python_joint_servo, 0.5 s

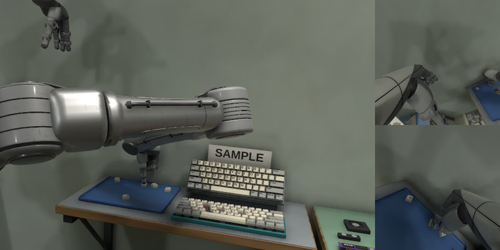R joints 69 73 -84 111 47 -52 72, 690 -318 29, 0 0 -100, 100 1 0, 0, tips 17 43 135, 18 55 136, 7 47 76, -11 44 68. L joints 120 35 -64 73 -97 99 -116, 584 -67 441, 0 0 -100, -100 0 0, 104, tips 9 10 133, 25 -112 135, 6 -113 135, -11 -113 131. Torso joints 666. Base. Camera -398 -496 407, 98 4 -17, 5 -100 6
right.servo_j([1.200, 1.267, -1.460, 1.939, 0.820, -0.907, 1.258])
right.gripper.move(0.000)
right.move_thumb(0.017, 0.043, 0.135)
right.move_index(0.018, 0.055, 0.136)
right.move_middle(0.007, 0.047, 0.076)
right.move_ring(-0.011, 0.044, 0.068)
left.servo_j([2.092, 0.614, -1.121, 1.280, -1.684, 1.722, -2.032])
left.gripper.move(0.104)
left.move_thumb(0.009, 0.010, 0.133)
left.move_index(0.025, -0.112, 0.135)
left.move_middle(0.006, -0.113, 0.135)
left.move_ring(-0.011, -0.113, 0.131)
torso.move(0.666)
base.move(0.000, 0.000, 0.000)

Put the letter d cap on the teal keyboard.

right.servo_j([1.196, 1.283, -1.454, 1.973, 0.812, -0.920, 1.272])
right.gripper.move(0.001)
right.move_thumb(0.018, 0.046, 0.134)
right.move_index(0.019, 0.051, 0.135)
